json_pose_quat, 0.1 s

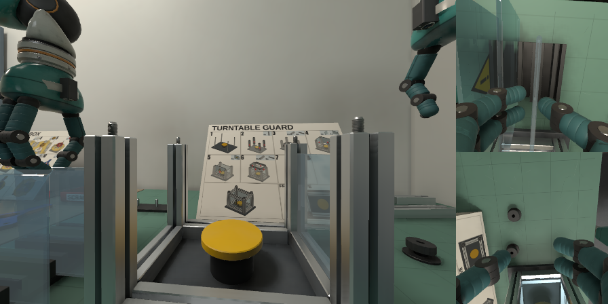R 420 -273 240, 0 -1 -100, -100 0 0, 43, tips 0 -30 145, 12 30 146, -12 30 147. L 402 313 152, 0 0 -100, 100 0 0, 12, tips 0 15 145, 12 -14 146, -12 -14 146. Base. Head 6 0. Camera 190 9 172, 100 10 0, 10 -100 0
{"right": {"position": [0.420, -0.273, 0.240], "rotation": [0.004, 0.707, -0.707, 0.001], "gripper": 0.043, "thumb": [0.000, -0.030, 0.145], "index": [0.012, 0.030, 0.146], "middle": [-0.012, 0.030, 0.147]}, "left": {"position": [0.402, 0.313, 0.152], "rotation": [0.002, -0.706, -0.708, 0.001], "gripper": 0.012, "thumb": [0.000, 0.015, 0.145], "index": [0.012, -0.014, 0.146], "middle": [-0.012, -0.014, 0.146]}, "base": [0.000, 0.000, 0.000], "head": [0.097, 0.002]}

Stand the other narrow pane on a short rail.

{"right": {"gripper": 0.044}, "left": {"position": [0.403, 0.313, 0.147]}}
